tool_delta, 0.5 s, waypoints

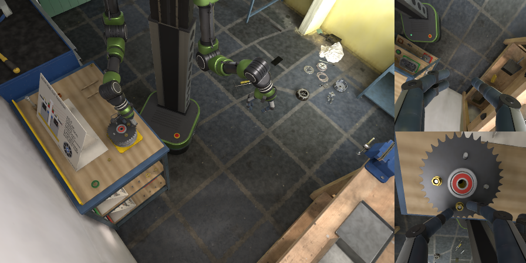R -270 1201 642, -3 100 2, -79 -4 61, 65, tips 0 -21 145, 12 20 147, -12 102 129. L 345 977 618, 0 100 0, 93 0 -37, 40, tips 0 29 145, 12 -28 147, -12 -28 146. Base. Camera 2176, 6 89 45, 100 -7 0

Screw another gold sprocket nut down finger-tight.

R500500503500500500482t500517497i500483494m500502498 L500500500500500500501t500500500i500500500m500500500 B500500500
